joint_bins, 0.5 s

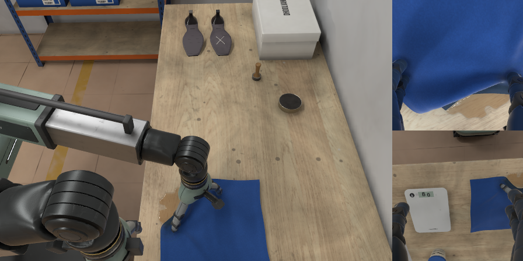R joints 4 114 95 0 -114 -94, 521 -201 257, 0 0 -100, 0 100 0, 126, tips 0 -75 146, 12 74 147, -12 74 147. L joints -14 87 177 0 -87 59, 629 24 17, 0 0 -100, -70 -71 0, 126, tips 0 76 146, 12 -74 147, -12 -74 147. Torso joints 635. Camera 655 -358 829, -3 62 -79, 100 1 -3

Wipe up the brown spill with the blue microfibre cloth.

128 128 128 128 128 128 255 128 128 128 128 128 128 128 128 128 129 128 114 128 128 127 255 128 128 128 128 128 128 128 128 128 128
